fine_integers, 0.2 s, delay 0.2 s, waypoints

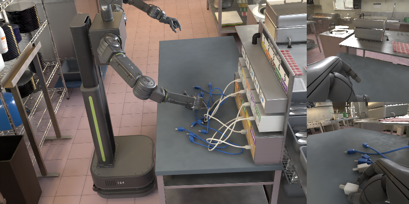R 481 -209 12, -51 52 -69, 71 70 0, 4, tips 13 27 104, 13 51 105, 5 36 61, -8 34 55, -18 33 50. L 445 355 228, 42 -50 -76, -77 -64 0, 17, tips 13 -19 104, 13 -60 105, 5 -37 62, -8 -34 56, -18 -33 50. Base. Camera 412 -1928 1178, -7 83 -55, 100 2 -9
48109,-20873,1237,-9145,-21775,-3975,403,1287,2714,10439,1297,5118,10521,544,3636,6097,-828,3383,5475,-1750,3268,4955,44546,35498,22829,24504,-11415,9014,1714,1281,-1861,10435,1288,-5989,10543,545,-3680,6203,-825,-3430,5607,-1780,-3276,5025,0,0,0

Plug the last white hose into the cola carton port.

48089,-20828,1175,-9051,-21878,-3901,0,1569,5551,9139,1797,2418,9221,547,3656,5561,-824,3381,5103,-1750,3243,4767,44582,35526,22792,24500,-11412,9025,1712,1266,-1883,10433,1267,-5899,10541,526,-3685,6193,-828,-3424,5620,-1766,-3279,5101,-3,-5,0
